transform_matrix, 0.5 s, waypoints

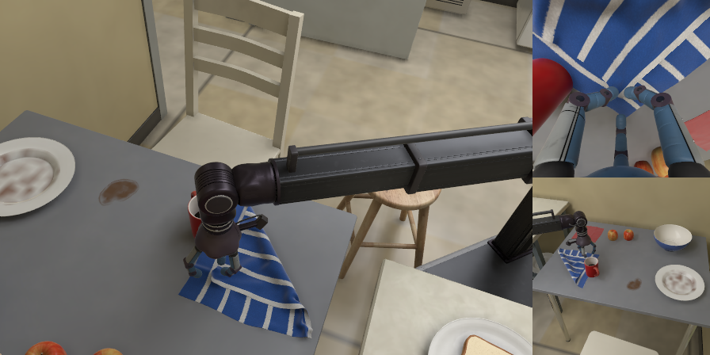R 928 -190 49, 0 0 -100, 54 84 0, 33, tips 0 -14 146, 12 7 146, -40 23 147. Camera 1090 312 897, -31 -60 -73, -91 41 5
matrix: -0.839 0.544 -0.001 0.928 0.544 0.839 -0.001 -0.190 0.000 -0.001 -1.000 0.049; gripper: 0.033; thumb: 0.000 -0.014 0.146; index: 0.012 0.007 0.146; middle: -0.040 0.023 0.147

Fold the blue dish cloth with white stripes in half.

matrix: -0.839 0.544 -0.001 0.930 0.544 0.839 -0.001 -0.190 0.000 -0.001 -1.000 0.019; middle: -0.041 0.023 0.147
